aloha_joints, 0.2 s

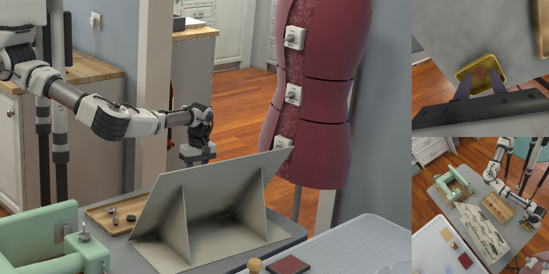R joints -32 73 -96 85 74 -83 -66, 372 539 20, 0 0 -100, 9 -100 0, 39. Torso joints 665. Base. Camera 2052 -250 901, -84 41 -37, 41 91 7
[-0.556, 1.282, -1.680, 1.485, 1.288, -1.442, -1.152, 0.36, 0.665, 0.000, 0.000, 0.000]

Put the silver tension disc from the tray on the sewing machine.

[-0.551, 1.298, -1.662, 1.503, 1.301, -1.465, -1.146, 0.36, 0.665, 0.000, 0.000, 0.000]
